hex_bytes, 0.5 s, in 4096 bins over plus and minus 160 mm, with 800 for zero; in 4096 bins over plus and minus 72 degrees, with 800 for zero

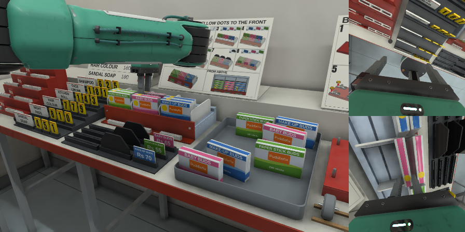R -128 282 951, -10 98 -17, -52 -20 -83, 27. L -584 124 996, 0 100 0, 95 0 -33, 110. Base. Camera 1226, -2 38 93, 100 5 0

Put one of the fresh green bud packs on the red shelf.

8E67F76DA809805801C19800800800800800800000800800800
